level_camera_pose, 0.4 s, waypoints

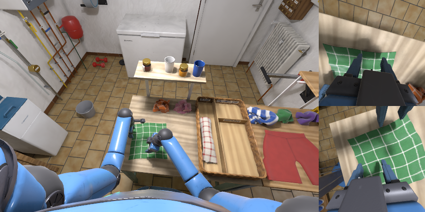R -64 846 301, -41 91 9, 18 -1 98, 56. L -186 864 405, 0 100 0, 4 0 100, 56. Base. Head 6 54. Camera 918, 0 81 58, 100 0 0
R484711325459591509518499598056 L453716351500600500504500600056 B500500500 E500500

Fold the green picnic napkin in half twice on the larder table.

R501711336484599502510500599056 L453715347500600500499500600056
